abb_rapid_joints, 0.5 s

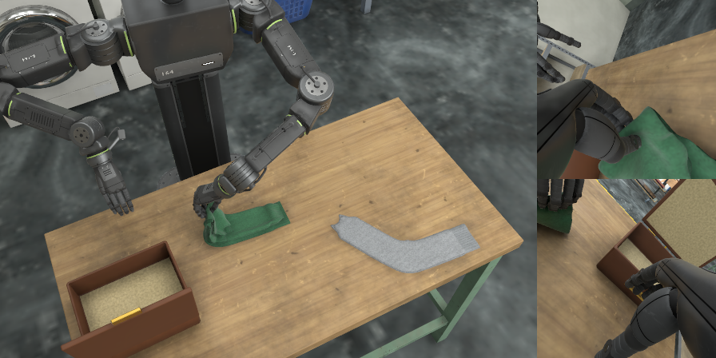R joints 85 88 -107 142 -143 51 -120, 391 -266 132, 5 1 -100, 98 21 5, 79, tips 12 -6 105, 18 85 105, 3 85 105, -11 86 102, -23 85 87. L joints 74 20 -92 83 109 -56 -73, 468 -55 81, 12 -11 -99, 52 85 -3, 4, tips 13 -31 104, 17 -48 105, 3 -48 105, -11 -44 102, -23 -45 92. Torso joints 733. Base. Camera 1287 -103 1309, -57 15 -81, 30 95 -3
T_ROB_R: MoveAbsJ [84.7,88.1,-107.1,141.8,-143.1,51.0,-120.2], vmax, fine, tool0;
T_ROB_R: g_MoveTo 78.6;
T_ROB_R: Set_thumb [12.1,-6.1,104.5];
T_ROB_R: Set_index [17.8,85.2,105.4];
T_ROB_R: Set_middle [3.3,85.0,105.3];
T_ROB_R: Set_ring [-10.8,85.7,102.3];
T_ROB_R: Set_little [-23.4,84.7,87.5];
T_ROB_L: MoveAbsJ [73.6,19.9,-91.7,83.0,108.6,-55.7,-73.1], vmax, fine, tool0;
T_ROB_L: g_MoveTo 3.9;
T_ROB_L: Set_thumb [12.9,-31.5,103.5];
T_ROB_L: Set_index [17.0,-48.2,105.0];
T_ROB_L: Set_middle [3.3,-47.8,105.1];
T_ROB_L: Set_ring [-11.0,-43.7,102.3];
T_ROB_L: Set_little [-23.5,-44.8,91.6];
Set_torso [733.2];
Set_base [0.0,0.0,0.0];

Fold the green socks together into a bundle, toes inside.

T_ROB_R: MoveAbsJ [84.7,88.2,-107.1,141.8,-143.1,51.0,-120.2], vmax, fine, tool0;
T_ROB_R: g_MoveTo 78.7;
T_ROB_R: Set_thumb [12.1,-6.1,104.6];
T_ROB_R: Set_index [17.7,85.1,105.5];
T_ROB_R: Set_middle [3.4,85.7,105.3];
T_ROB_R: Set_ring [-10.8,85.9,102.2];
T_ROB_R: Set_little [-23.3,84.7,88.3];
T_ROB_L: MoveAbsJ [68.6,30.2,-87.0,89.7,110.4,-46.9,-71.4], vmax, fine, tool0;
T_ROB_L: g_MoveTo 0.0;
T_ROB_L: Set_thumb [14.3,-43.5,99.2];
T_ROB_L: Set_index [16.8,-40.4,102.0];
T_ROB_L: Set_middle [3.5,-44.8,103.8];
T_ROB_L: Set_ring [-10.9,-43.1,102.1];
Set_base [-0.1,0.1,0.0];
